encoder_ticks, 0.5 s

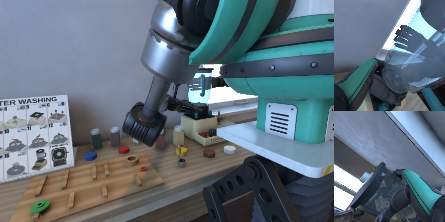R joints 90 38 -123 55 -156 -77 -30, 532 -126 280, -59 81 -5, 81 59 -1, 96, tips 14 -21 118, 20 114 120, 3 114 121, -13 112 118, -29 104 102. L joints 32 14 -40 78 82 -37 20, 526 -106 144, -22 -90 -37, -97 23 1, 96, tips 14 10 123, 21 -106 124, 4 -103 126, -13 -101 122, -28 -101 104. Torso joints 333. Base. Camera -214 372 343, 90 -37 -24, -38 -92 -3
3077,2477,649,2669,277,1169,1706,96,14,-21,118,20,114,120,3,114,121,-13,112,118,-29,104,102,2416,2203,1594,2931,2984,1630,2271,96,14,10,123,21,-106,124,4,-103,126,-13,-101,122,-28,-101,104,333,0,0,2048

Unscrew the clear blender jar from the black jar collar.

3080,2480,647,2674,276,1170,1708,96,14,-3,123,22,102,124,3,109,122,-13,109,119,-29,101,104,2416,2204,1593,2934,2983,1628,2275,96,14,14,122,21,-110,121,4,-107,124,-13,-106,122,-29,-105,102,334,0,0,2048
